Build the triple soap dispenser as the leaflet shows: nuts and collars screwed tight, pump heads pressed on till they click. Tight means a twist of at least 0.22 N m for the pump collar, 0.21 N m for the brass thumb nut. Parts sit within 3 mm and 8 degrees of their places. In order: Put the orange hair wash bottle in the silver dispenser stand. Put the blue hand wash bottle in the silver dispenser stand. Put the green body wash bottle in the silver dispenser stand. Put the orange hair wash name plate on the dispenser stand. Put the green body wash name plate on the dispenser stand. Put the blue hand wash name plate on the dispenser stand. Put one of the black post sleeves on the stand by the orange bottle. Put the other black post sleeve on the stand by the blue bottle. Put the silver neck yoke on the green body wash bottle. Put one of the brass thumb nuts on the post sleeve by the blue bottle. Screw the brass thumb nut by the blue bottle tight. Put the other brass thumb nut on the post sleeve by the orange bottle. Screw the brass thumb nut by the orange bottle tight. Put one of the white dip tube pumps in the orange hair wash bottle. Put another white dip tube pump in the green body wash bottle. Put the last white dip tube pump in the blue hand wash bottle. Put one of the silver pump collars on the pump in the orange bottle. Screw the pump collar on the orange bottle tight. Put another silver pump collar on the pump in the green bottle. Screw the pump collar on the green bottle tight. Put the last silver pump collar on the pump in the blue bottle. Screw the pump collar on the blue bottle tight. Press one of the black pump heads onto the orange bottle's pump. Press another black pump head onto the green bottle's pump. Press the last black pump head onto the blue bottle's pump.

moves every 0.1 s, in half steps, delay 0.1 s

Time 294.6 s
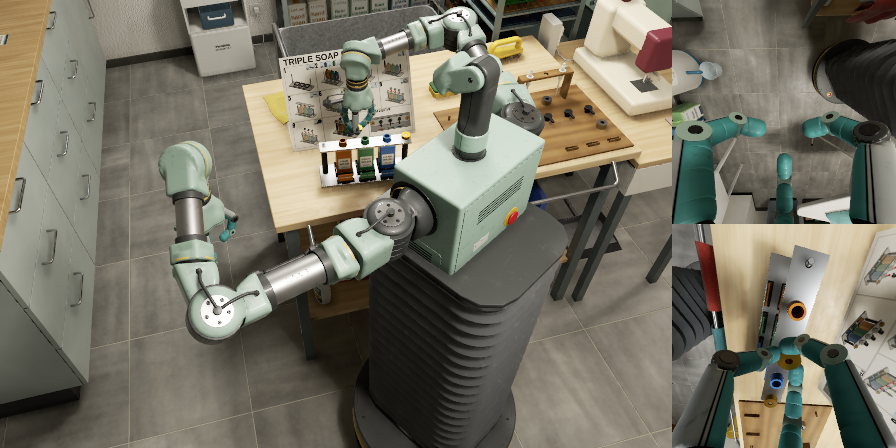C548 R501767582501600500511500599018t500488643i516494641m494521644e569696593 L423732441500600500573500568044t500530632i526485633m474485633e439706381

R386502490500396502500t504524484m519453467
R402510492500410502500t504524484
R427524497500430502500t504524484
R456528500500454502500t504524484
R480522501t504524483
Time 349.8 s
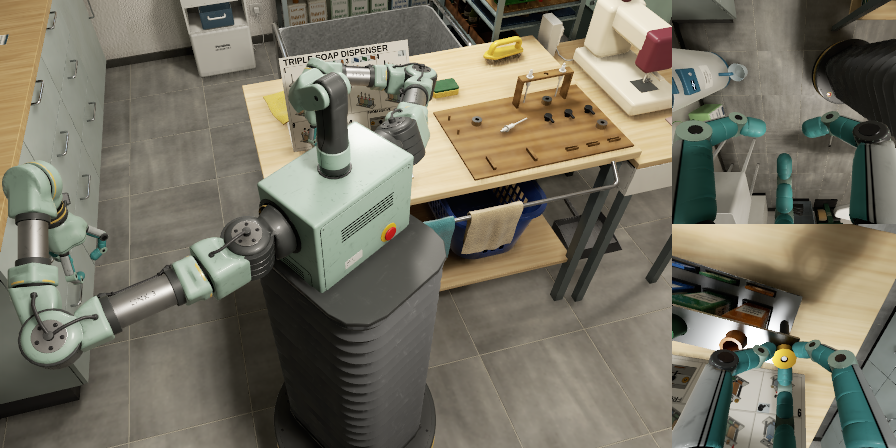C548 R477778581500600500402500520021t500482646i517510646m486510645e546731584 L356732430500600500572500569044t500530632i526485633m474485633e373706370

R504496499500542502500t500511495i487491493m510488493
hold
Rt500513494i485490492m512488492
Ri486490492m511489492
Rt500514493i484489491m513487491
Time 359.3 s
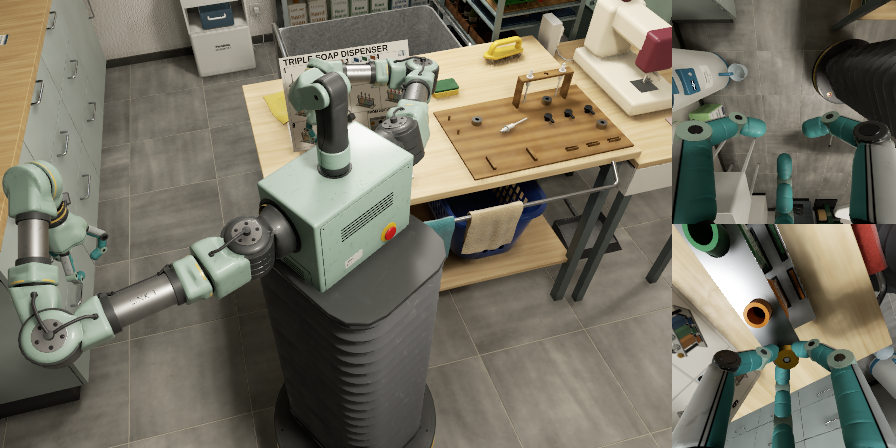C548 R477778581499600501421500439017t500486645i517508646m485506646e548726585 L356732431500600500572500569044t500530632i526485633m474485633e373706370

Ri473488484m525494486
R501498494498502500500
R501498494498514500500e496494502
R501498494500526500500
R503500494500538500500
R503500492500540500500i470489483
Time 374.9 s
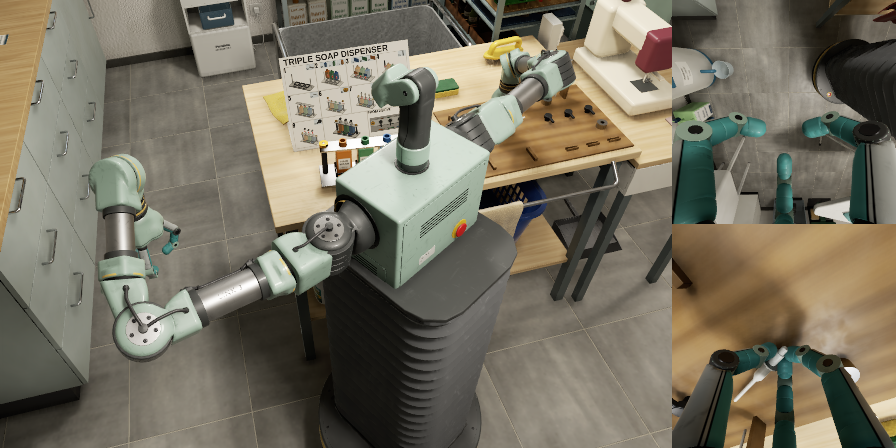C548 R622804626500600500429500570008t500482646i507505647m493505647e629712564 L394732433500600500573500569044t500530632i526485633m474485633e410706373

R491454493498500502500
R479456491495500507500
R453456482490500513500
R428454477484500520500
R406446472481500525500
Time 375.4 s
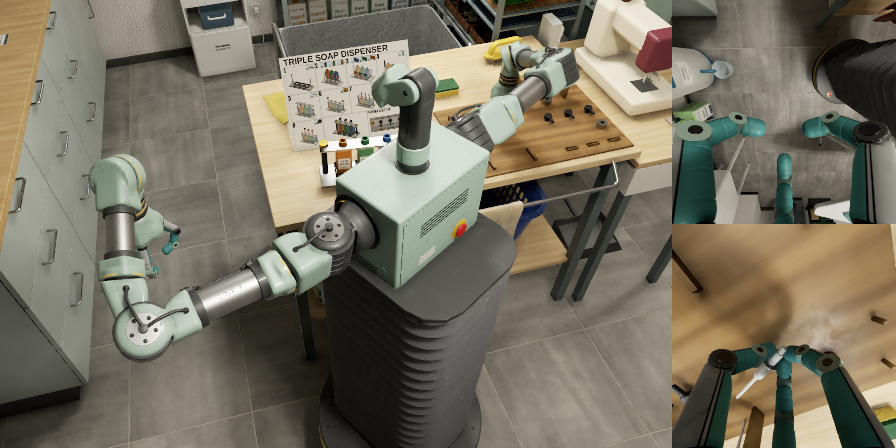C548 R619797625497600498429499570008t500481646i507504646m493504647e630709562 L394732433500600500573500569044t500530632i526485633m474485633e410706373

R389442470478500529500
R383438467476500531500
R380434463476500533500
R380432463476500533500
R378432463474500534500
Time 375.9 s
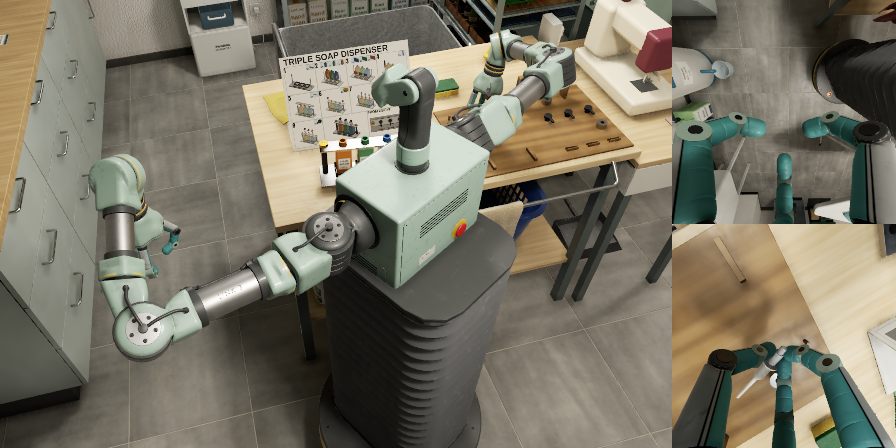C548 R597786619479596484429496571008t500481646i507504646m493504647e629709563 L394732433500600500573500569044t500530632i526485633m474485633e410706373

R378434463474500534500
R380434463474500534500
R384432460476500533500
R384430458476500533500
R382432459474500534500
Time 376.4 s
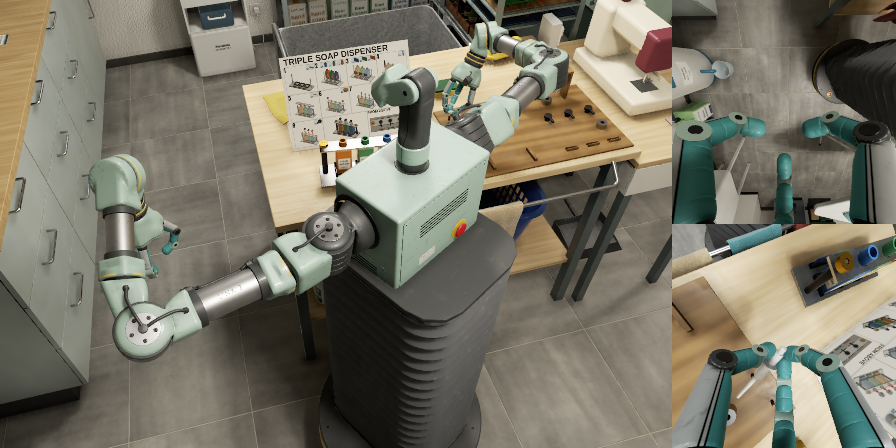C548 R573773611458585469431493572008t500481646i507504646m493504647e626712566 L394732433500600500573500569044t500530632i526485633m474485633e410706373

R378436459474500534500
R378438459474500534500e471520526
R378436459474500534500e471516524
R380438459476502533500
R378438459476500533500
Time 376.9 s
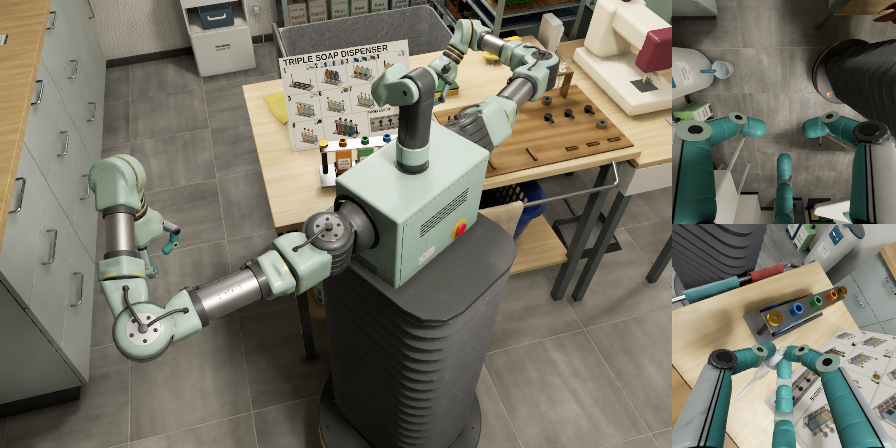C548 R549760604441568456433490573008t500481646i507504646m493504647e621715570 L394732433500600500573500569044t500530632i526485633m474485633e410706373

R378438461476500533500
R378438463474500534500
R381440465474502534500
R386448462476502531500
R405458466479502527500
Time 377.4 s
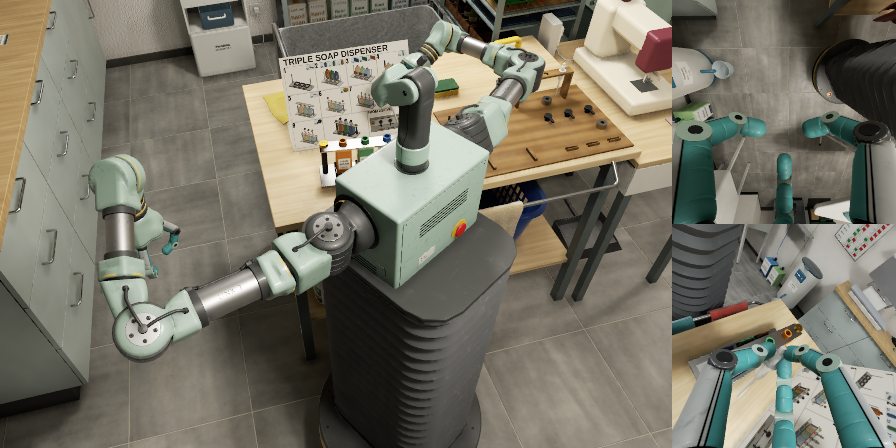C548 R524748596429545446435488575007t500481646i507504646m493504647e613720575 L394732433500600500573500569044t500530632i526485633m474485633e410706373

R422470470485500522500
R432480474486500520500
R432486476486500520500
R428492477484500520500
R426496475484500520500
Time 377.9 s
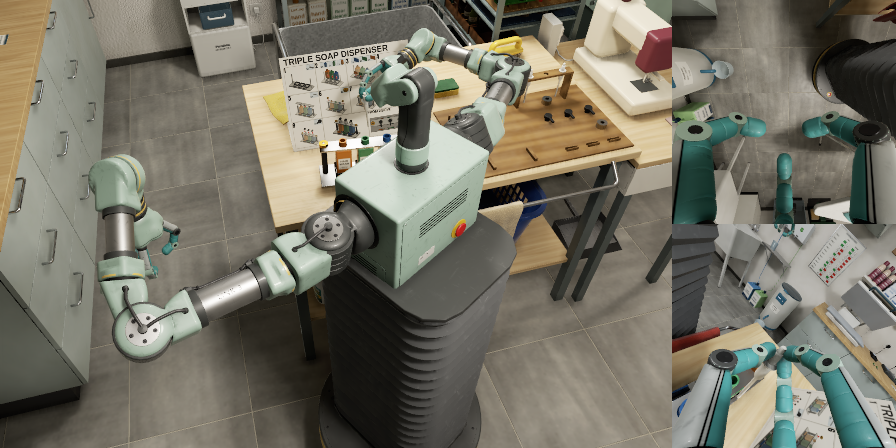C548 R507742591423527442437487577007t500481646i507504646m493504647e606725579 L394732433500600500573500569044t500530632i526485633m474485633e410706373

R431498479486502518500
R439500480488502518500
R449510482490502515500
R460520483492500513500
R474520489
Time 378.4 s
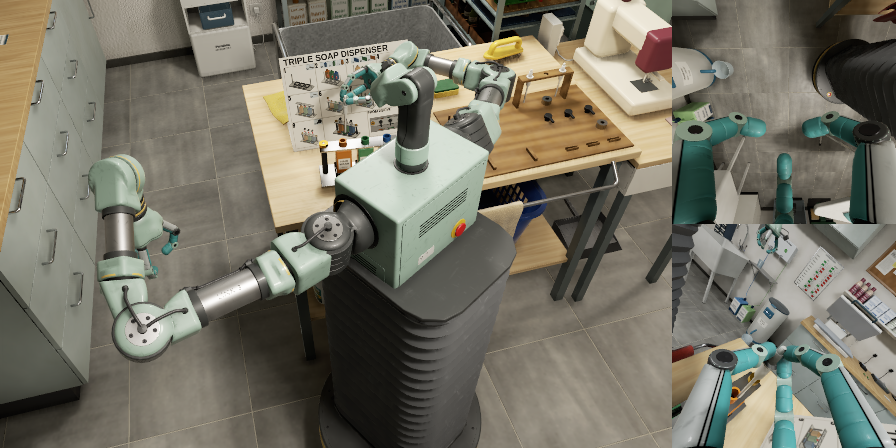C548 R493742587420512440439486578007t500481646i507504646m493504647e598732581 L393732433500600500573500569044t500530632i526485633m474485633e410706373

R487512492497500504500
hold
hold
hold
hold
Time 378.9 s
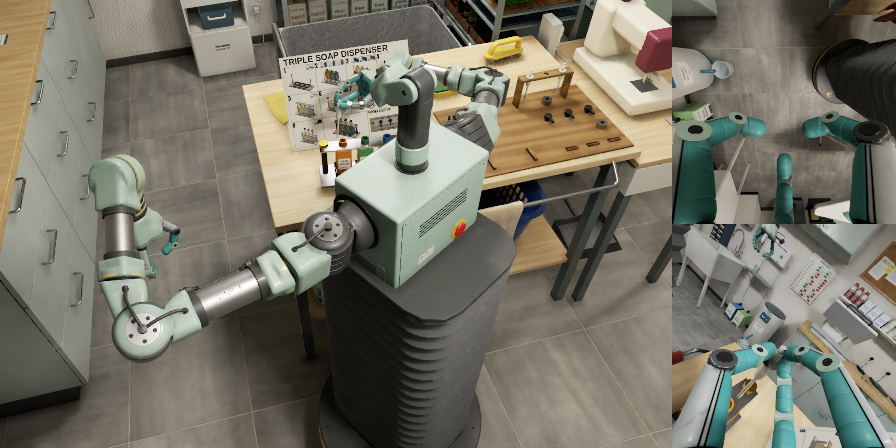C548 R490744585420507440440486579007t500481646i507504646m493504647e596735581 L394732433500600500573500569044t500530632i526485633m474485633e410706373

R502498500
hold
R504502498501500492500
R508504497500500486500
R510512497500500486500
R510518497500500488500
R507530495
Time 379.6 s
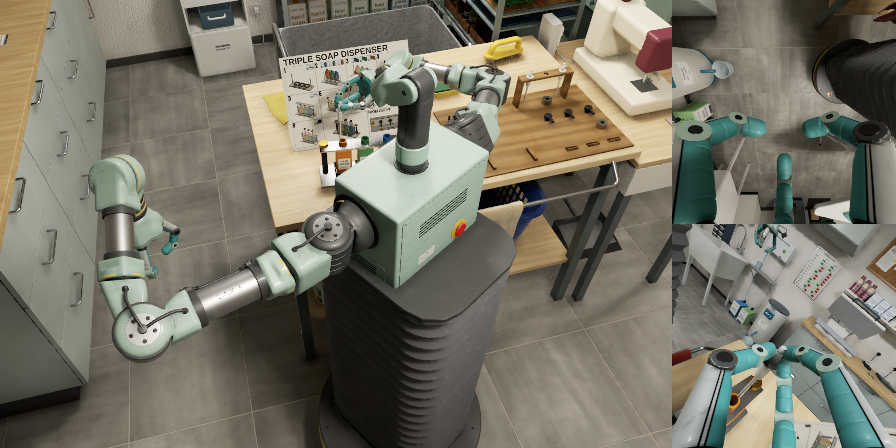C548 R491746585421512440439490579007t500481646i507504646m493504647e596734581 L393732433500600500573500569044t500530632i526485633m474485633e410706373

R505540495
R502552498
R500560500
R500564502
R502558500
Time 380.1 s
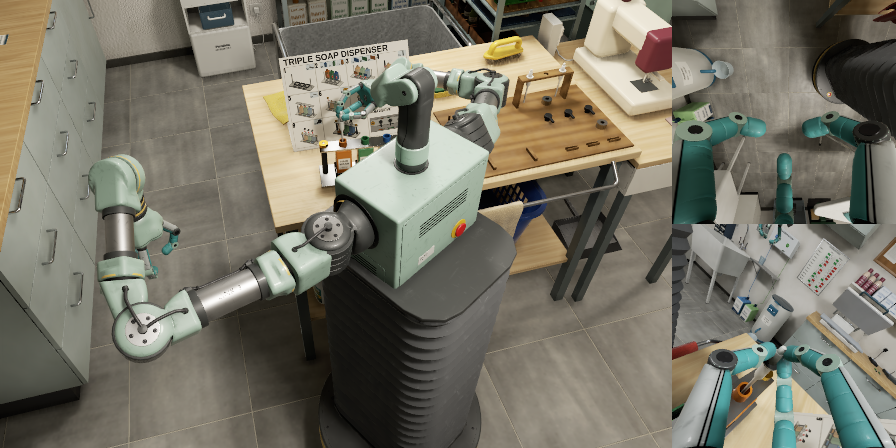C548 R491755585421514440439491579007t500481646i507504646m493504647e596737581 L393732433500600500573500569044t500530632i526485633m474485633e410706373

R504542499
hold
hold
hold
hold
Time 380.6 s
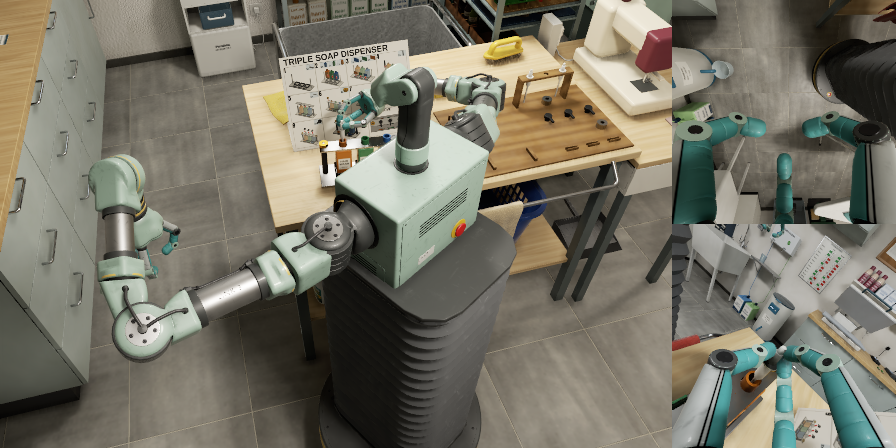C548 R491762585421514440439491579007t500481646i507504646m493504647e595740580 L394732433500600500573500569044t500530632i526485633m474485633e410706373

hold
R502508498
R501518496
R501526496
R500526498
R502530498
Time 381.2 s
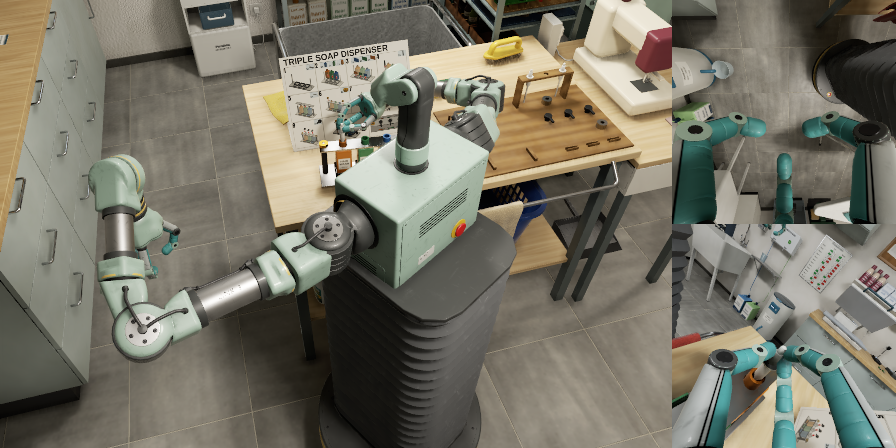C548 R491765585421514440439491579007t500481646i507504646m493504647e594741580 L393732433500600500573500569044t500530632i526485633m474485633e410706373

R504534498
R504536498
R502532498
R502522498
hold
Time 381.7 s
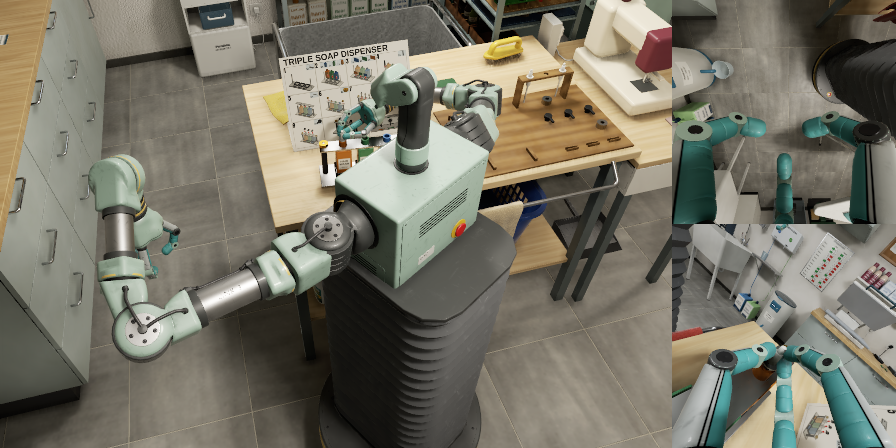C548 R491772585421514440439491579007t500481646i507504646m493504647e593744579 L394732433500600500573500569044t500530632i526485633m474485633e410706373

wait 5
R504498499
hold
Rt500500501i500501500
Ri499501500
hold
